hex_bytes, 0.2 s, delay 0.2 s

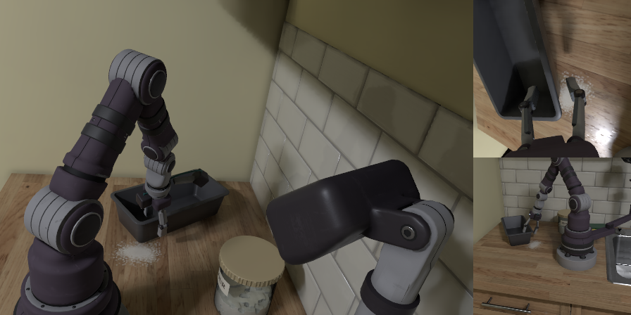R -86 489 626, -4 94 35, 65 29 -70, 44. Camera 550, 8 45 89, 99 -17 0

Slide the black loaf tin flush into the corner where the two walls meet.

800800800800800800F4F
